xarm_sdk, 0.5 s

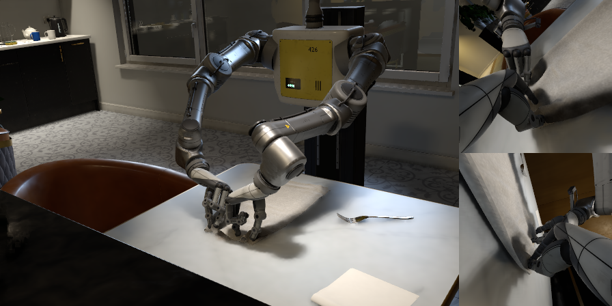R 826 137 20, 61 28 -74, -13 96 25, 0, tips 17 43 134, 18 59 135, 7 49 68, -11 47 60. L 818 234 17, 13 1 -99, -7 100 0, 14, tips 15 -29 134, 16 -72 136, 7 -47 80, -11 -44 71. Camera 1631 878 588, -72 -61 -33, -62 78 -6
right.set_servo_cartesian([825.7, 137.1, 20.2, 161.2, 38.2, 176.1])
right.set_gripper_position(0)
right.move_thumb(17.3, 43.3, 134.3)
right.move_index(17.6, 58.7, 134.9)
right.move_middle(6.8, 48.8, 67.5)
right.move_ring(-10.9, 46.9, 60.4)
left.set_servo_cartesian([818.3, 234.1, 16.6, -179.8, 7.5, -175.9])
left.set_gripper_position(119)
left.move_thumb(14.9, -28.8, 134.4)
left.move_index(15.9, -71.9, 135.8)
left.move_middle(7.1, -47.0, 79.8)
left.move_ring(-10.8, -43.7, 71.0)

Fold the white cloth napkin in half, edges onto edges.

right.set_servo_cartesian([826.8, 137.5, 18.8, 161.2, 38.1, 176.1])
right.move_thumb(18.3, 52.2, 131.3)
right.move_index(19.2, 50.2, 132.0)
right.move_middle(6.7, 48.0, 68.2)
right.move_ring(-10.9, 47.0, 60.4)
left.set_servo_cartesian([818.4, 228.5, 6.9, -180.4, 7.1, -175.8])
left.set_gripper_position(0)
left.move_thumb(16.5, -38.2, 134.6)
left.move_index(17.5, -60.1, 135.9)
left.move_middle(7.0, -46.2, 80.3)
left.move_ring(-10.9, -44.0, 70.7)
